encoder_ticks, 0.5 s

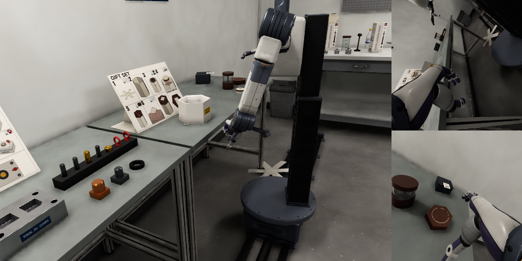R joints -42 27 82 112 83 -73 -22, 215 -631 972, 31 5 -95, 90 -33 28, 96, tips 15 -36 106, 21 130 107, 4 130 108, -13 130 105, -30 124 85. L joints -5 106 -67 105 17 48 -11, 245 435 813, 42 -18 -89, 3 98 -19, 42, tips 15 -18 124, 24 -75 125, 7 -75 125, -10 -41 66, -21 -39 59. Torso joints 705. Base. Camera 114 1513 1327, 23 -89 -39, -97 -23 -5
1568,2352,2986,3324,2996,1219,1794,96,15,-36,106,21,130,107,4,130,108,-13,130,105,-30,124,85,1987,3252,1285,3246,2236,2590,1923,42,15,-18,124,24,-75,125,7,-75,125,-10,-41,66,-21,-39,59,705,0,0,2048

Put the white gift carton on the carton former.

1528,2245,3057,3337,2904,1237,1909,96,15,-35,107,21,130,107,4,130,108,-13,130,105,-30,125,84,1987,3252,1286,3246,2235,2590,1924,41,15,-18,124,24,-75,126,7,-75,125,-10,-41,66,-21,-40,59,705,0,0,2048
